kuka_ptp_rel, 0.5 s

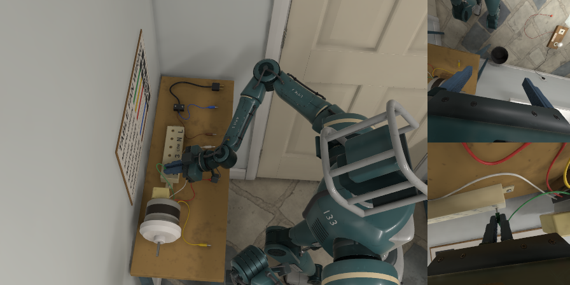R joints 90 47 -110 115 15 -63 97, 578 -187 60, 88 0 -48, 0 100 0, 9. L joints -18 128 46 117 132 -91 49, 336 247 261, 0 0 -100, 0 100 0, 110. Torso joints 328. Base. Camera 406 554 1405, 2 -54 -84, -100 -6 2

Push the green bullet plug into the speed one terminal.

R: PTP_REL {A1 -0.30, A2 0.44, A3 0.00, A4 0.99, A5 -0.60, A6 -0.63, A7 0.26}
R: GRIP(8.3)
